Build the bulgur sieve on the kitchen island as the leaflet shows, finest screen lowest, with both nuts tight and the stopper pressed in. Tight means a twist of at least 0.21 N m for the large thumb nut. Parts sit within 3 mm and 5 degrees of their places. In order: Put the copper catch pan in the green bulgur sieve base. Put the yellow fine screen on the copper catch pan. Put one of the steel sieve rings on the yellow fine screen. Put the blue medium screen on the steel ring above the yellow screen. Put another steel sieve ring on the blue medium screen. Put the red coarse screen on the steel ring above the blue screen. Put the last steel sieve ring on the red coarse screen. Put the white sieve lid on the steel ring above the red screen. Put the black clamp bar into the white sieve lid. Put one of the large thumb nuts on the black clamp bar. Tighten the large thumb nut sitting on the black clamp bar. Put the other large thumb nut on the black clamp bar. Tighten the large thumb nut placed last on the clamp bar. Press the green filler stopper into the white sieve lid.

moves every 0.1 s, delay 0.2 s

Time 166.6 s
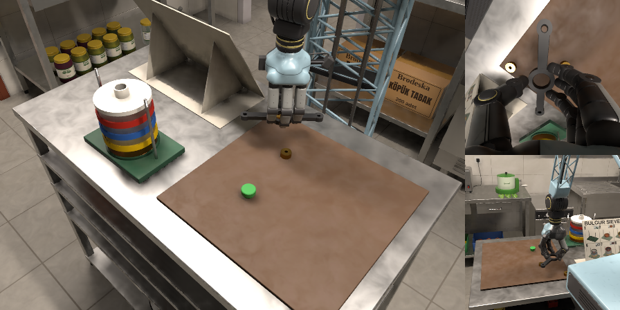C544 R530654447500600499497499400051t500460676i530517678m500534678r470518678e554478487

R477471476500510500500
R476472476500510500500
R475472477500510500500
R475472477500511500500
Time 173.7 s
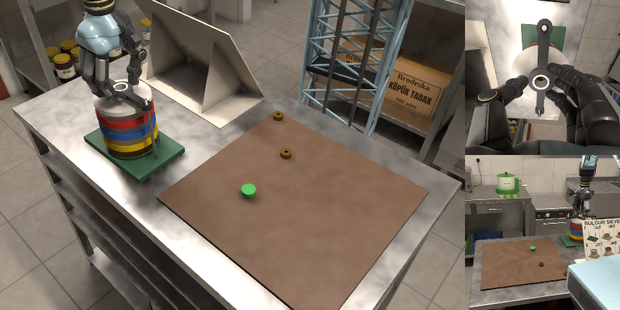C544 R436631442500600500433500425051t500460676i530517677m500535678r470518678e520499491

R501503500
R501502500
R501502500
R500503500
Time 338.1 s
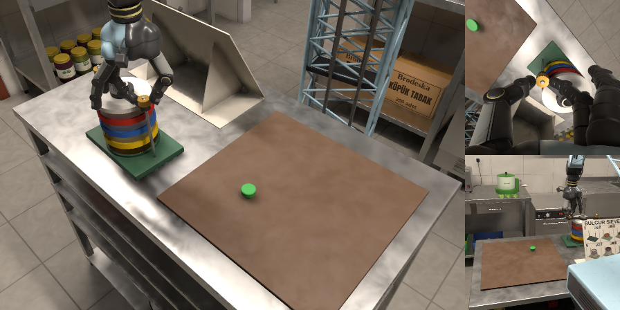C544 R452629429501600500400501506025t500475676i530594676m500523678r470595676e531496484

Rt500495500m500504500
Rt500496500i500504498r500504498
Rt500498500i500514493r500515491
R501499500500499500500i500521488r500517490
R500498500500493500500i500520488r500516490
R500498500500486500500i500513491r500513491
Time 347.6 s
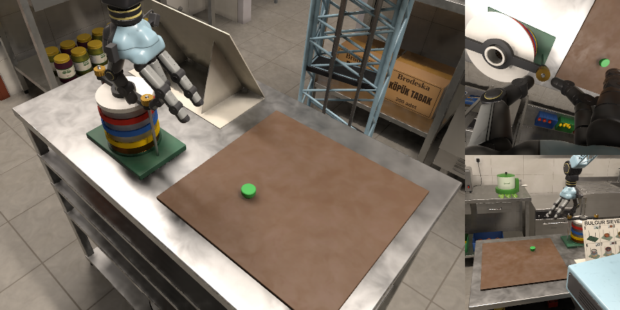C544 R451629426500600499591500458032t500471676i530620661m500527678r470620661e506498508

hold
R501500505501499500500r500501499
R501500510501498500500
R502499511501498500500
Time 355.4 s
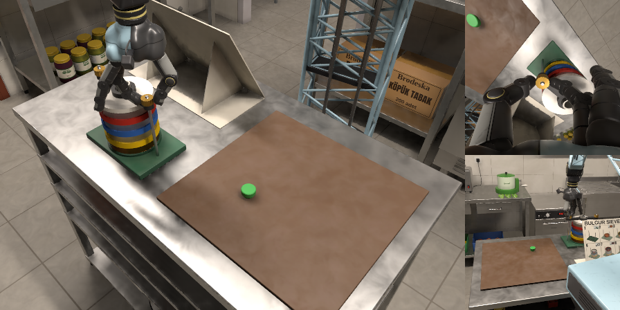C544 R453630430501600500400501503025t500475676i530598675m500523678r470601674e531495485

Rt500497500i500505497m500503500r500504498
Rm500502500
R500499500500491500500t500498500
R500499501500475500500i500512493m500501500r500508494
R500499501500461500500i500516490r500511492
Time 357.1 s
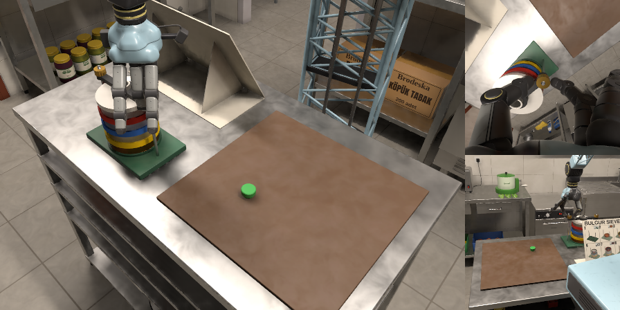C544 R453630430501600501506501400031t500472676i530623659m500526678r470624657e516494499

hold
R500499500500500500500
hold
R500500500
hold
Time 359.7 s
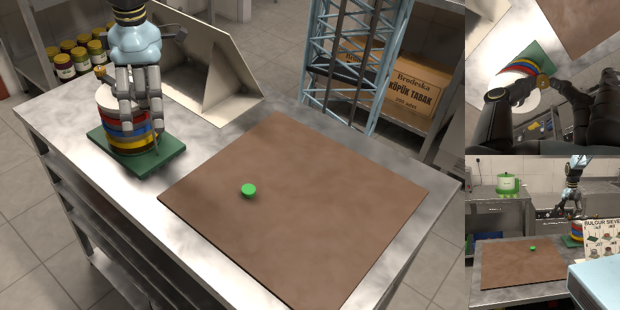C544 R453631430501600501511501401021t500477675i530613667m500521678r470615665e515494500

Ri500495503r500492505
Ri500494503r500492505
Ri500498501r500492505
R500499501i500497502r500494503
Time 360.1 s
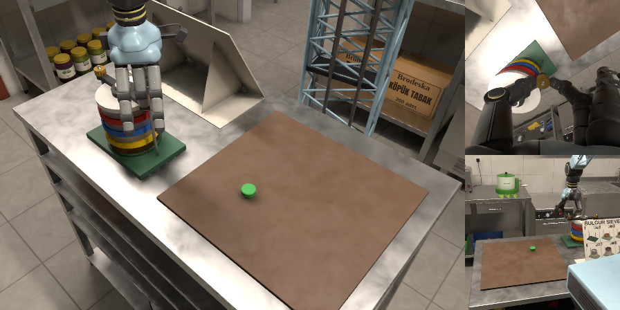C544 R453631430501600501511501401021t500477675i530606671m500522678r470605671e515494500

R500498501i500495502
Ri500496502
Rr500497501
Ri500497501
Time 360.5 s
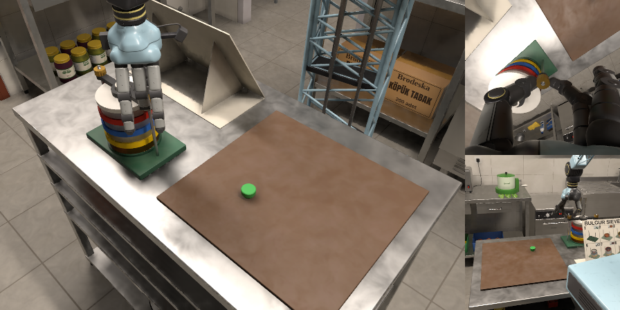C544 R453631430501600501511501401021t500477675i530600674m500522678r470598675e515494500

hold
R500499500500502500500
R500499500500510500500i500497501
R501498500500519500500
R501498500500529501500
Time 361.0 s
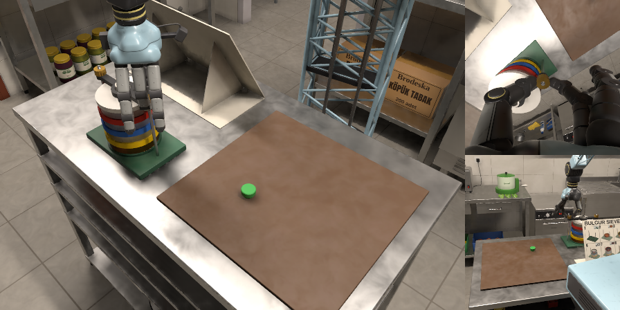C544 R453631430501600501510501400021t500477675i530597675m500522678r470595676e515494500

R500499501500536501500
R501499500500541500500
R500499500500542500500
R500499500501543500500
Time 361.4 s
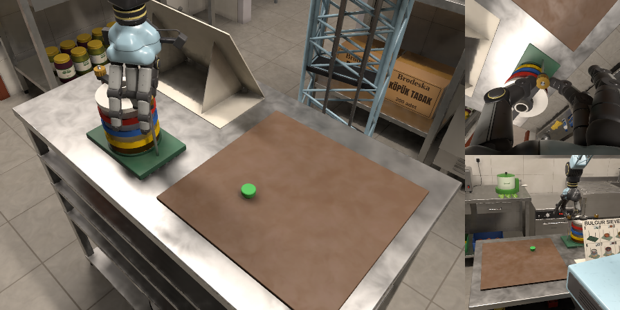C544 R453631430501600500474501403021t500477675i530595676m500522678r470595676e519494497

R500499500501543500500
R500499500501543500500
R500498500500542501500
R500499500500539501500
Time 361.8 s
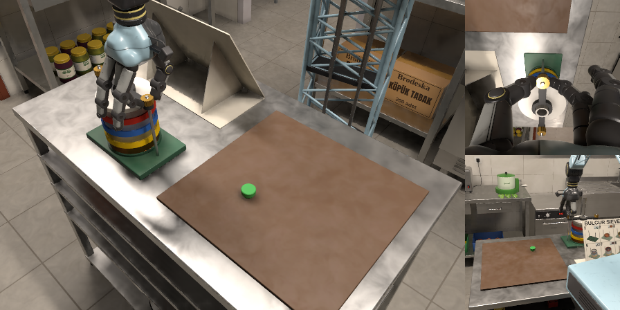C544 R453631430501600501424501435021t500477675i530595676m500521678r470595676e524494491

R500499500500535501500
R500499500500528500500
R500498500500520500500
R500498500500511500500
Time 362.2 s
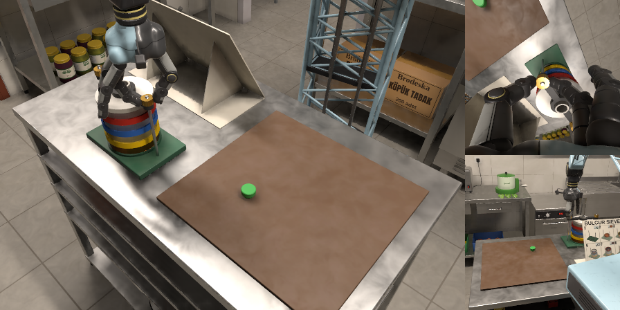C544 R453631430501600500401501484021t500477676i530595676m500521678r470595676e529495487

hold
R500499501
R500500500
hold
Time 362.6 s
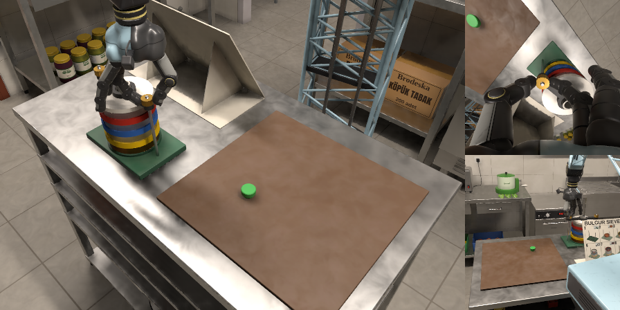C544 R453630430500600500400500503021t500477676i530595676m500521678r470595676e530495485

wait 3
Rt500508497m500487495
Rt500502499m500497499
Rt500499500m500501500
hold
Rt500499500m500501500
Rt500499500m500501500
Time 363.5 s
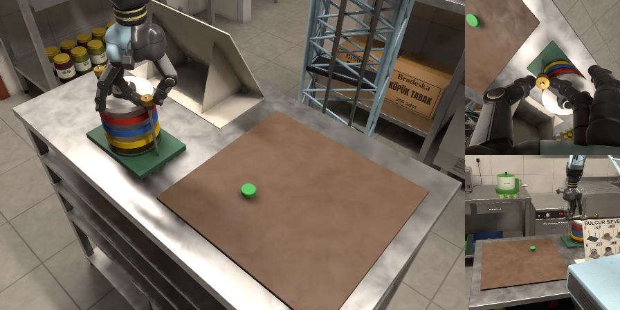C544 R453631430501600500400501503024t500475676i530595676m500523678r470595676e530495485

Rt500497500m500503500
Rt500496500
Rt500497500i500502499r500502499
Rt500499500i500515492r500515492
R500499501500495500500i500517491r500517491
R500499501500480500500i500516490r500516490
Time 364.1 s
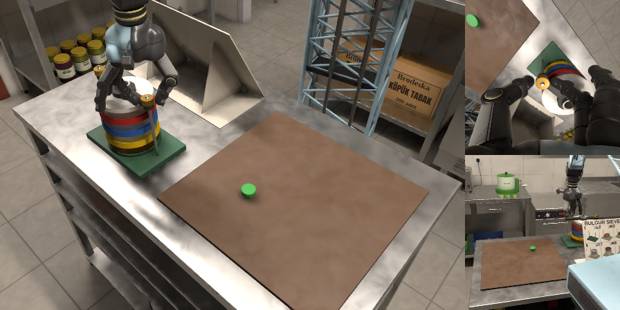C544 R453631430501600500400501503031t500471676i530595676m500526678r470596676e530495485

R500500500500465500500i500515490r500516489
R500500500500458500500i500513491r500513490
R500500500499457500500i500510492
R500499501499457500500r500503497
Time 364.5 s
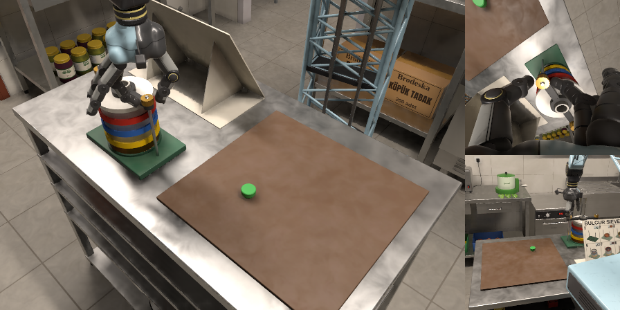C544 R453631430500600500404500471031t500471676i530618663m500526678r470619662e528495487

R499500501500456500500i500503497r500503497
R499500500500457500500i500505496r500504496
R500500500500457499500
R501499500500457499500i500503497
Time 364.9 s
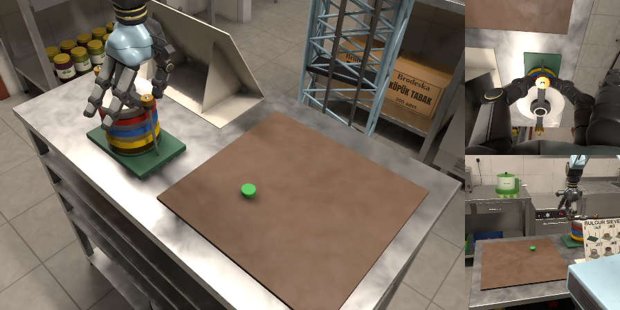C544 R453630430500600500438500421031t500471676i530621660m500526678r470621660e523493493

R500500500500459500500
R500500500500465500500r500505496
R500500500500474500500
R501500500500486500500r500503497
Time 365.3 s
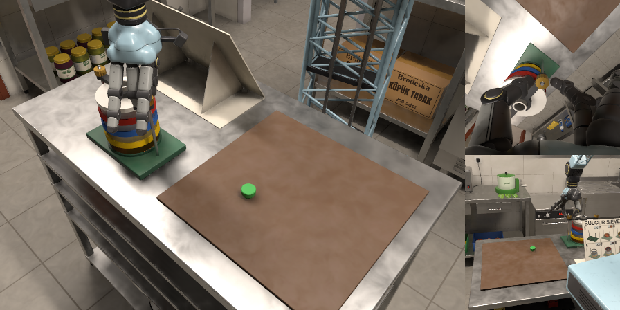C544 R453630430500600500492500400031t500471676i530625657m500526678r470622660e517494498

hold
hold
hold
Rt500501500m500499500
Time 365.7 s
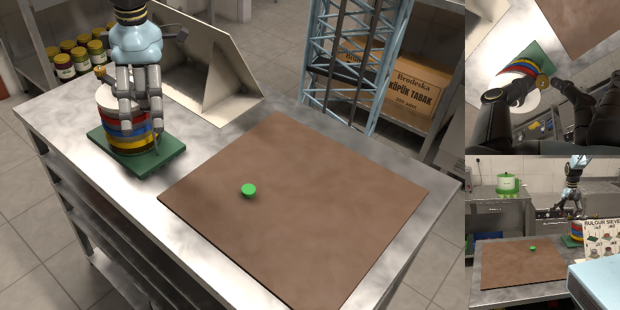C544 R453630430500600501510501400031t500471676i530625657m500526678r470625656e515494500

Rt500504500m500495500
Rt500505500m500494500
Rt500505500m500494500
Rt500501500m500498500
Rt500505498i500497502m500491496r500497503
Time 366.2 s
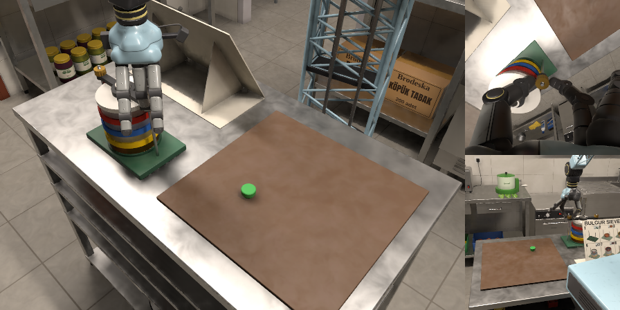C544 R453630430500600501509501400025t500475676i530625657m500522679r470625656e515494500

Rt500510496i500493506m500483493r500493506
Rt500514495i500493506m500479491r500493506
Rt500513495i500492506r500492506
Ri500492506m500479492r500492506
Ri500492506r500492506
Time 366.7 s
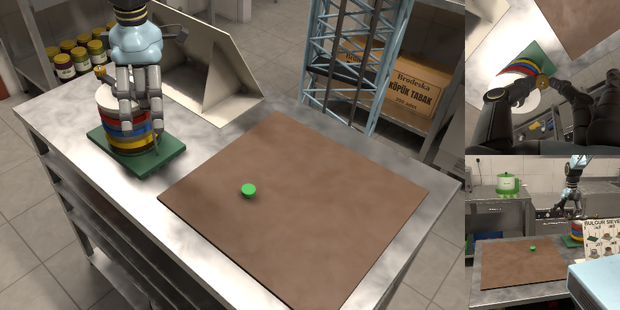C544 R453631430501600501509501400022t500476675i530618662m500521678r470619662e515494500

Ri500492505r500492505
Ri500492505r500492505
Ri500492505r500492505
Ri500492505r500492505
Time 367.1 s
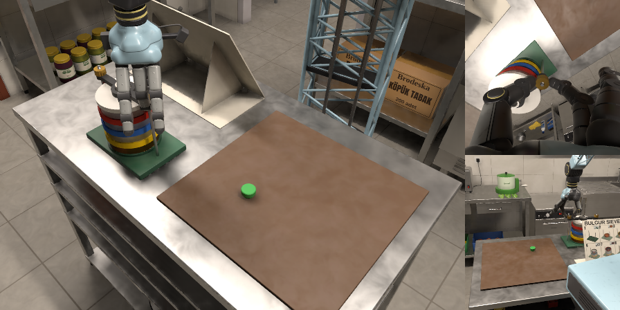C544 R453631430501600501509500400022t500476675i530608669m500521678r470609669e515494500

Ri500492504r500492504
hold
R500499500500507500500
R500499500500516500500i500497501r500496502
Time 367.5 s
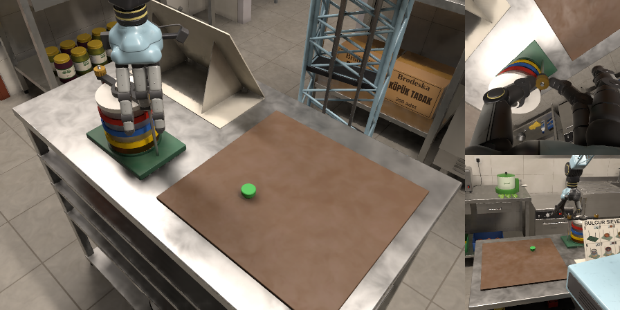C544 R453631430501600501509500400022t500476675i530599675m500521678r470599674e515494500

R500499500500527500500
R500499501500535500500
R500499501500540500500
R500499501500542500500
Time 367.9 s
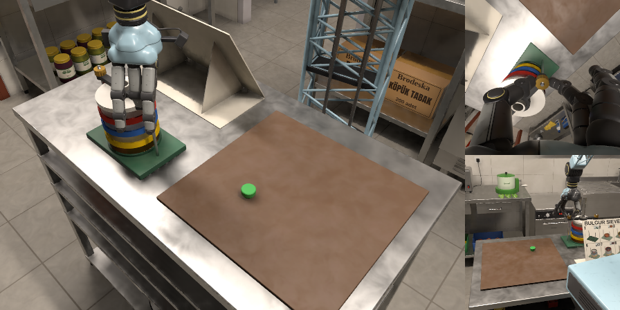C544 R453631430501600500483500401022t500476675i530595676m500521678r470595676e517494499

R500499501500542500500
R500499501501542500500
R500499501501541500500
R500499501501539500500
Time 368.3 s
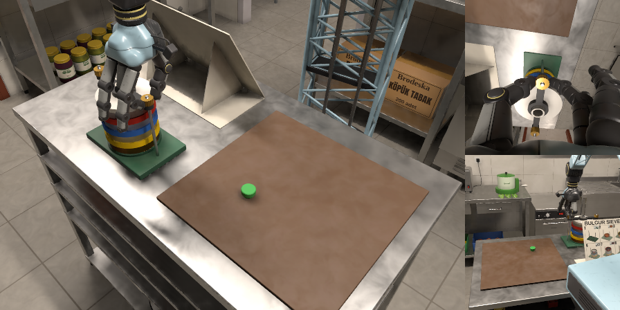C544 R453631430501600499432500427022t500476675i530595676m500521678r470595677e522494494

R500499501500534500500
R500499501500529500500
R500499501500522500500
R500499501500516500500
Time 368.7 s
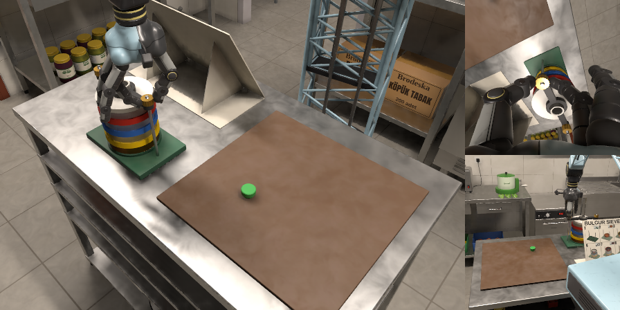C544 R453631430501600500405501470022t500476675i530595676m500521678r470595677e527494489

R500499501500510500500
hold
hold
hold
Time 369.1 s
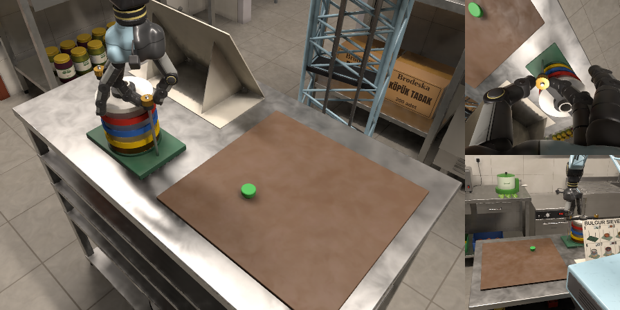C544 R453631430501600499400501491022t500476675i530595676m500521678r470595677e529495487

hold
hold
hold
hold
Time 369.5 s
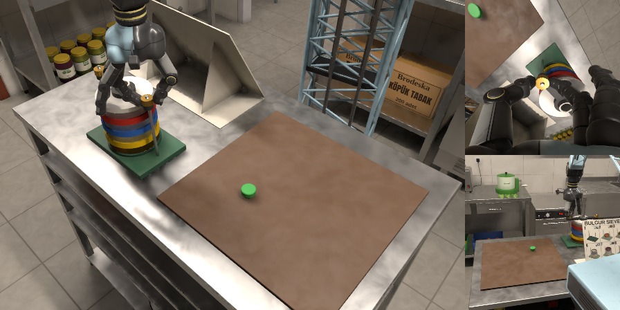C544 R453631430501600499400501491022t500476675i530595676m500521678r470595677e529495487

hold
hold
hold
hold
hold
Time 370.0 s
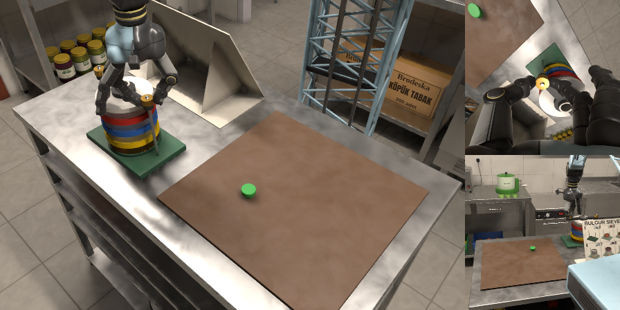C544 R453631430501600499400501491022t500476675i530595676m500521678r470595677e529495487

hold
hold
hold
hold
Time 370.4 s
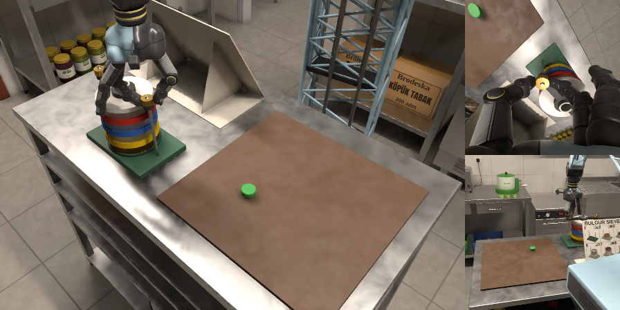C544 R453631430501600499400501491022t500476675i530595676m500521678r470595677e529495487

hold
hold
hold
hold
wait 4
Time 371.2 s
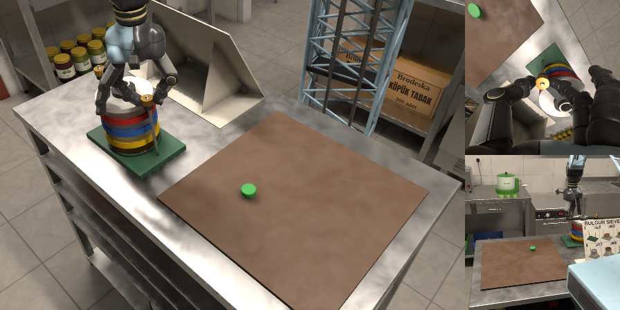C544 R453631430501600499400501491022t500476675i530595676m500521678r470595677e529495487

hold
hold
hold
hold
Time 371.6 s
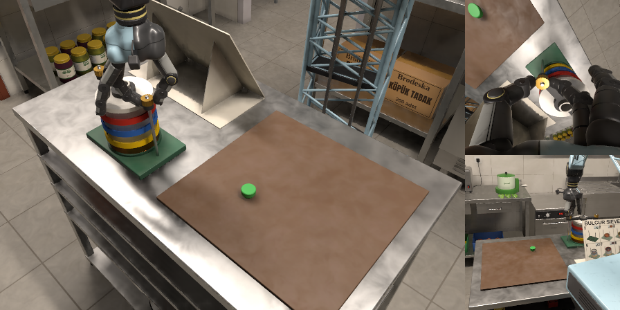C544 R453631430501600499400501491022t500476675i530595676m500521678r470595677e529495487

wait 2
Rt500508497m500486495
Rt500502499m500497499
Rt500499500m500501500
hold
Rt500499500
Rt500499500m500501500
Rt500497500m500502500
Rm500503500
Ri500502499r500502499
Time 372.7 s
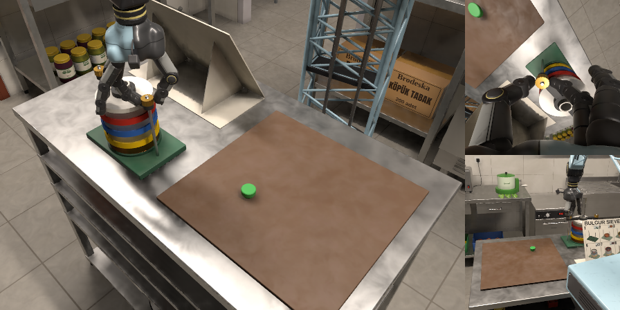C544 R453631430501600500400501491026t500474676i530595676m500523678r470595677e529495487

Rt500499500i500514492r500516491
R500500500500495500500i500517491r500520488
R500500500500481500500i500521487r500520488
R500500500500468500500i500517489r500514490
